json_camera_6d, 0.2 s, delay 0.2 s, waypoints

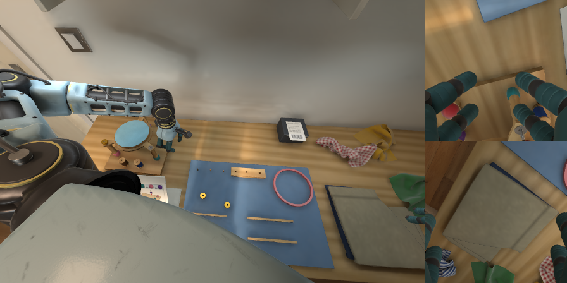R 542 230 369, 0 54 84, -52 -72 46, 112, tips 19 -66 131, 19 66 131, -19 66 131, -19 -66 131. L -165 6 656, -9 51 86, -40 77 -50, 36, tips 19 26 131, 19 -26 131, -19 -26 131, -19 26 131. Base. Head 29 57. Camera 718, 0 -54 -84
{"right": {"position": [0.542, 0.230, 0.369], "rotation": [-0.852, 0.442, -0.281, -0.523, -0.719, 0.457], "gripper": 0.112, "thumb": [0.019, -0.066, 0.131], "index": [0.019, 0.066, 0.131], "middle": [-0.019, 0.066, 0.131], "ring": [-0.019, -0.066, 0.131]}, "left": {"position": [-0.165, 0.006, 0.656], "rotation": [0.915, 0.381, -0.136, -0.395, 0.770, -0.500], "gripper": 0.036, "thumb": [0.019, 0.026, 0.131], "index": [0.019, -0.026, 0.131], "middle": [-0.019, -0.026, 0.131], "ring": [-0.019, 0.026, 0.131]}, "base": [0.000, 0.000, 0.000], "head": [0.500, 1.000]}

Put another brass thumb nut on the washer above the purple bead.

{"right": {"position": [0.542, 0.230, 0.370], "rotation": [-0.851, 0.443, -0.282, -0.525, -0.720, 0.454], "gripper": 0.112, "thumb": [0.019, -0.066, 0.131], "index": [0.019, 0.066, 0.131], "middle": [-0.019, 0.066, 0.131], "ring": [-0.019, -0.066, 0.131]}, "left": {"position": [-0.066, 0.048, 0.649], "rotation": [0.882, 0.436, -0.180, -0.466, 0.743, -0.480], "gripper": 0.036, "thumb": [0.019, 0.026, 0.131], "index": [0.019, -0.026, 0.131], "middle": [-0.019, -0.026, 0.131], "ring": [-0.019, 0.026, 0.131]}, "base": [0.000, 0.000, 0.000], "head": [0.499, 0.998]}
